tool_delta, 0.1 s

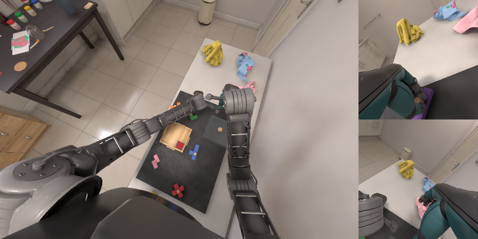R 201 514 260, 0 100 0, 41 0 91, 96, tips 15 -12 123, 21 106 124, 4 106 125, -13 107 122. L 136 784 390, 0 100 0, -16 0 -99, 5, tips 15 -35 124, 24 -53 125, 6 -57 125, -10 -41 58. Camera 824, 0 95 31, 100 0 0

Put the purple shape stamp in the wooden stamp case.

R500500500 L500500494500500500495t501488496i499504498m499507497r500500499
